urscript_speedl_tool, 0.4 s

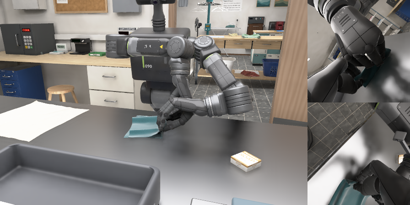R 47 308 748, -62 78 -9, 76 56 -35, 0, tips 15 37 126, 21 51 126, 4 50 127, -13 47 122, -28 49 109. L 29 308 656, -63 77 -8, 75 57 -34, 0, tips 16 -43 123, 21 -58 125, 4 -54 124, -12 -51 122, -27 -53 109. Camera 340, 0 33 94, 100 1 0

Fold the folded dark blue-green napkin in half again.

speedl(in_tool([0.005, 0.016, -0.003, 0.01, 0.01, 0.01]), a=5) # right
rq_move(255) # right
set_thumb([0.000, 0.000, 0.000]) # right
set_index([0.000, 0.000, 0.000]) # right
set_middle([0.000, 0.000, 0.000]) # right
set_ring([0.000, 0.000, 0.000]) # right
set_little([0.000, 0.000, 0.000]) # right
speedl(in_tool([0.004, 0.017, 0.000, 0.00, 0.00, 0.00]), a=5) # left
rq_move(255) # left
set_thumb([0.000, 0.000, 0.000]) # left
set_index([0.000, 0.000, 0.000]) # left
set_middle([0.000, 0.000, 0.000]) # left
set_ring([0.000, 0.000, 0.000]) # left
set_little([0.000, 0.000, 0.000]) # left
